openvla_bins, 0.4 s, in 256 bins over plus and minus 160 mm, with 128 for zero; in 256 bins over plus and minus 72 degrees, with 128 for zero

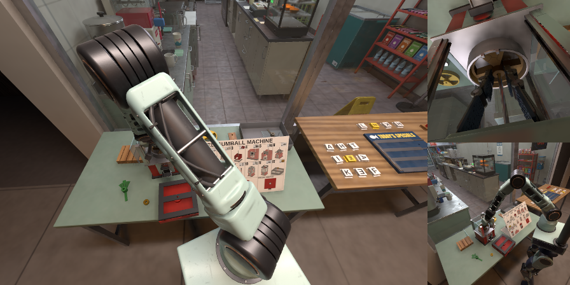R -271 11 838, -10 20 98, -98 15 -13, 25. Base. Camera 824, 0 -66 -75

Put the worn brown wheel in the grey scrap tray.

127 116 114 128 128 128 0 128 128 128
